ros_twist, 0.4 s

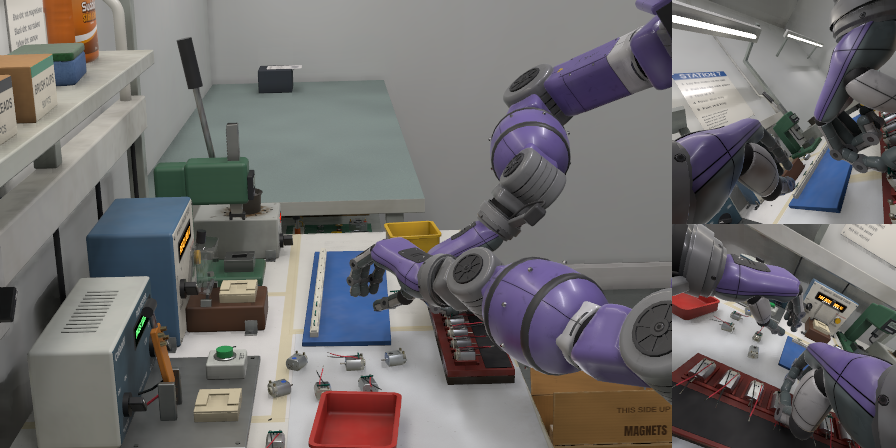R 416 -99 35, 4 13 -99, 100 -5 3, 0, tips 18 40 106, 20 52 108, 6 44 68, -10 42 60. L 519 -58 84, 48 -48 -73, -47 57 -68, 10, tips 15 -34 124, 21 -59 126, 4 -59 125, -12 -60 122. Base. Camera 492 1248 570, 6 -96 -28, -100 -5 -3

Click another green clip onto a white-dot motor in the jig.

right_twist: {linear: {x: 0.000, y: -0.002, z: 0.000}, angular: {x: 0.00, y: 0.00, z: 0.02}}
right_gripper: {position: 0.000}
right_thumb: {thumb_x: 0.000, thumb_y: 0.000, thumb_z: 0.000}
right_index: {index_x: 0.000, index_y: 0.000, index_z: 0.000}
right_middle: {middle_x: 0.000, middle_y: 0.000, middle_z: 0.000}
right_ring: {ring_x: 0.000, ring_y: 0.000, ring_z: 0.000}
left_twist: {linear: {x: 0.000, y: 0.000, z: 0.000}, angular: {x: 0.00, y: 0.00, z: 0.00}}
left_gripper: {position: 0.010}
left_thumb: {thumb_x: 0.000, thumb_y: 0.000, thumb_z: 0.000}
left_index: {index_x: 0.000, index_y: 0.000, index_z: 0.000}
left_middle: {middle_x: 0.000, middle_y: 0.000, middle_z: 0.000}
left_ring: {ring_x: 0.000, ring_y: 0.000, ring_z: 0.000}
cmd_vel: {linear: {x: 0.000, y: 0.000}, angular: {z: 0.000}}
